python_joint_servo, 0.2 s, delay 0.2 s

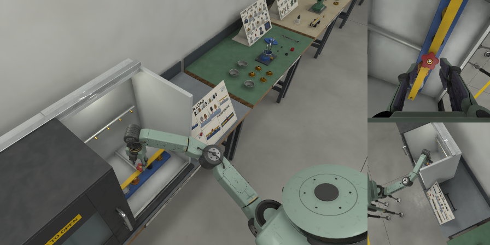R joints 7 109 -87 49 -77 103 103, 842 217 168, 2 2 -100, -85 -52 -2, 50. Torso joints 618. Base. Camera 193 490 1283, 48 -43 -76, -67 -74 0
arm.servo_j([0.121, 1.908, -1.525, 0.861, -1.338, 1.799, 1.797])
arm.gripper.move(0.050)
torso.move(0.618)
base.move(0.000, 0.000, 0.000)

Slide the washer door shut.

arm.servo_j([0.347, 1.950, -1.359, 1.383, -1.320, 1.625, 1.734])
arm.gripper.move(0.046)
